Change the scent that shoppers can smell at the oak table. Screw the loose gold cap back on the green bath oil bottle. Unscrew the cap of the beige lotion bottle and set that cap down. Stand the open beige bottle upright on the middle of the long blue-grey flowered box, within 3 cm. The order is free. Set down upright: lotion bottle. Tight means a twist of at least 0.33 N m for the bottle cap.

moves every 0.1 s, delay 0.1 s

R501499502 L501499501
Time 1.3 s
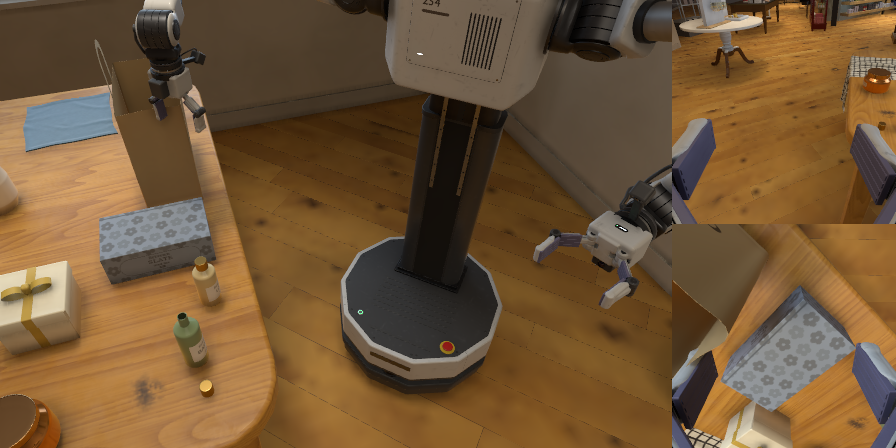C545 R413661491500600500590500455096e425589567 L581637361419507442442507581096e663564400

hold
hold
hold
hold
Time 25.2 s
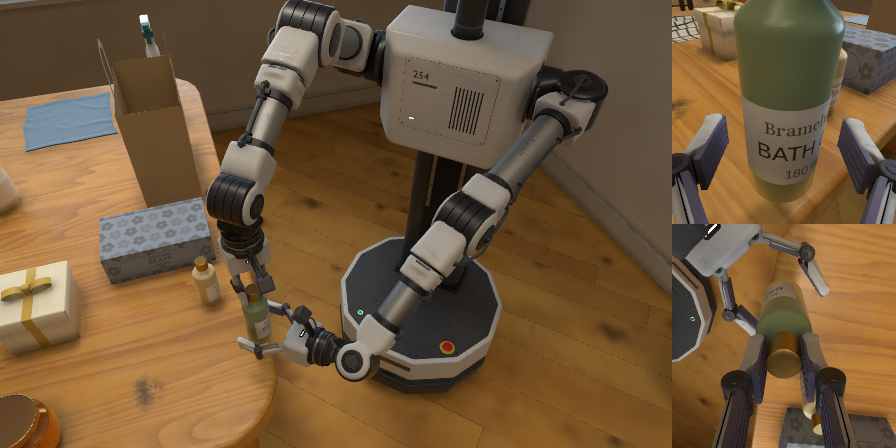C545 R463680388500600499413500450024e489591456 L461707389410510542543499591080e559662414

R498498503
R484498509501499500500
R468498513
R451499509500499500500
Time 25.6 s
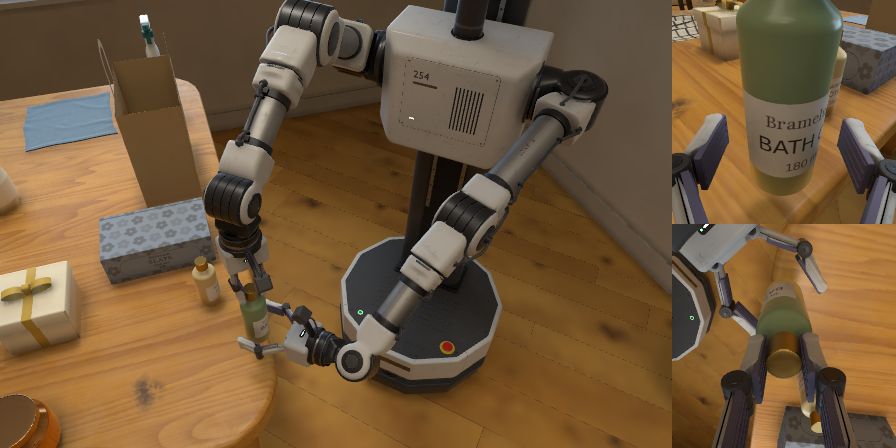C545 R457680391501600500414500449024e485591457 L461707389410510542543499590080e559662414

R443500501500498501500
R450503491
R464505484500499501500
R472506480500499501500 L504497502500500501500
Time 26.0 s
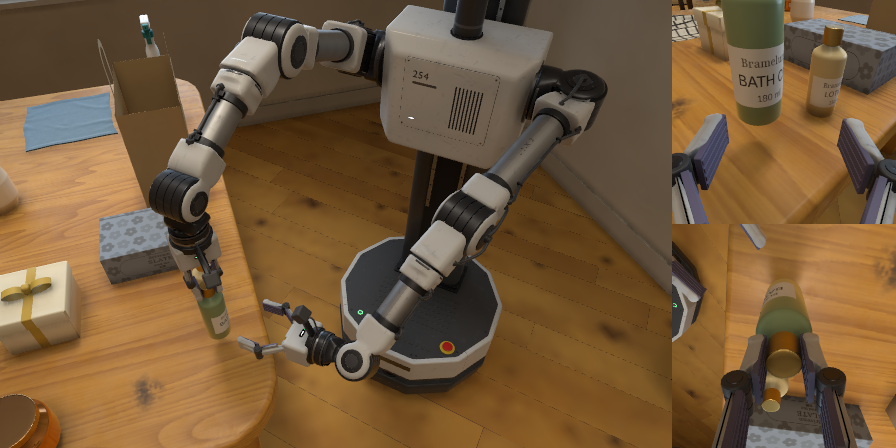C545 R438681389501600501415501448024e472605456 L461707390410510542542499591080e559662414

R480515485500499501500
R489528493
R497531498
R501523501
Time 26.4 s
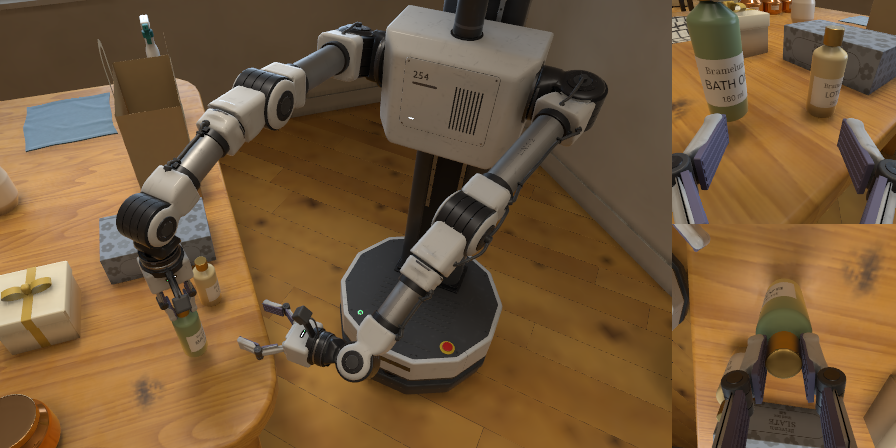C545 R430689383501600501415501447024e468626452 L461707389410509542542499591080e559661414

R503512502
R504504503500500500524
hold
hold
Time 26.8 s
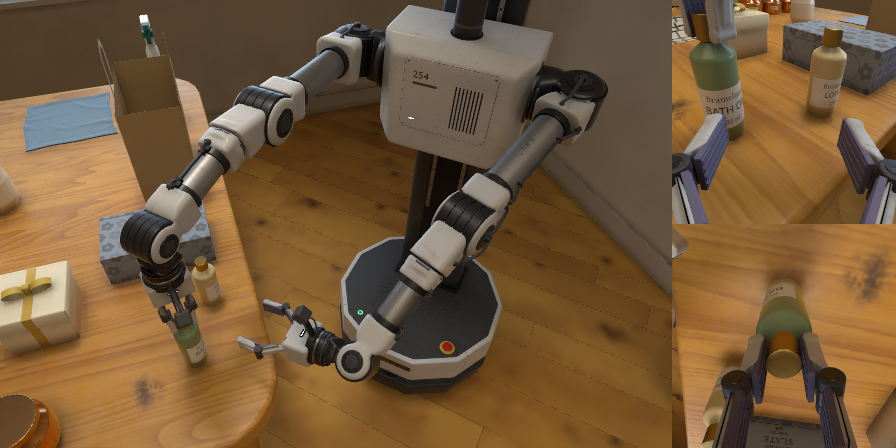C545 R430694383500600501415501447034e468630452 L461706390410509542542499591080e559661414

hold
hold
hold
hold
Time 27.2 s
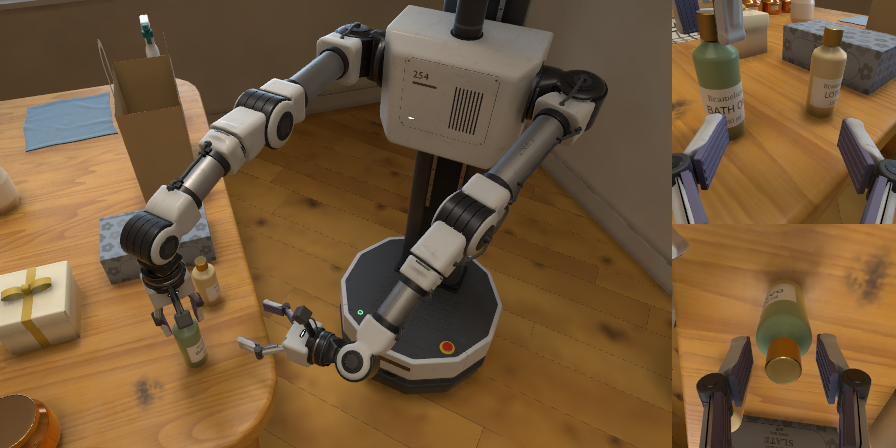C545 R430694383501600501415501447048e468630452 L461707389410509542542499591080e559661414

R503485505499500501504
R502472507
R502470516
R503480527
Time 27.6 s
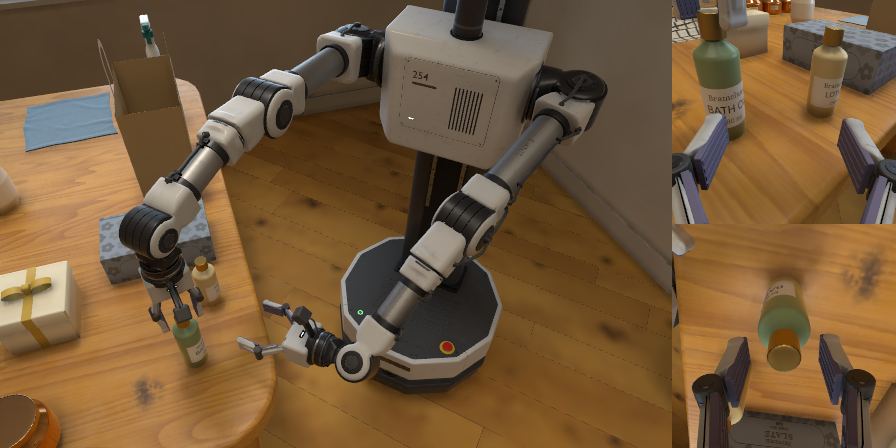C545 R430688384500600500415500447052e468617454 L461706389410509542543499590080e559662414

R502486533
R502491542501499500500
R502496552
R502499556
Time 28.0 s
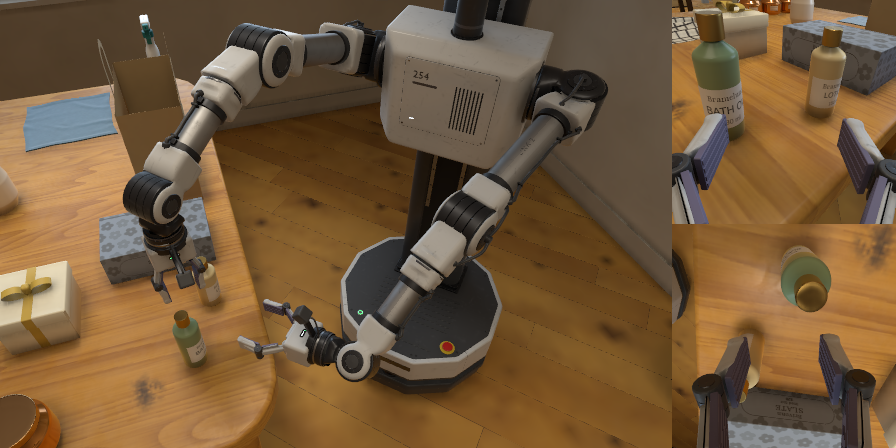C545 R430683398499600500416500446052e467595464 L461706389410509543543499590080e559662414

R502500553
R502501543501500499500
R502500532
R501500518
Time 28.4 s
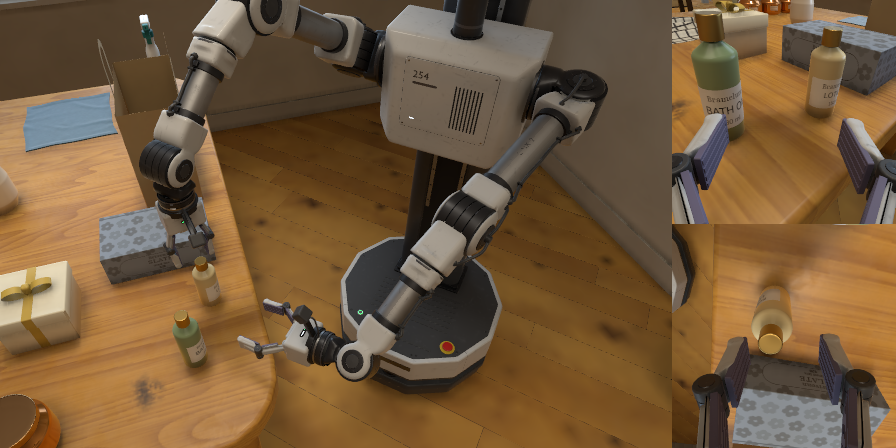C545 R431684418500600500416500446052e463583475 L461706390410509542543499590080e559662414

R501499507
hold
hold
hold
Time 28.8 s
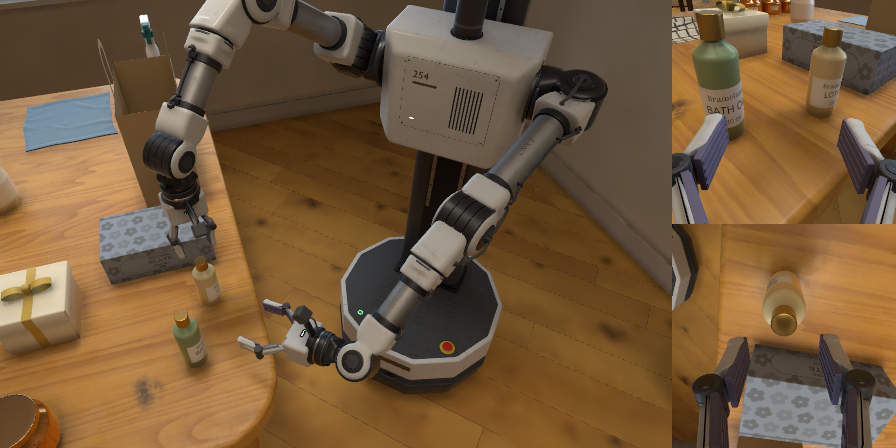C545 R430684421500600501416501446052e462582476 L461707389410509542543499591080e559662414

R501509501500500500494
R501520501
R501526502500500501500
R501524501
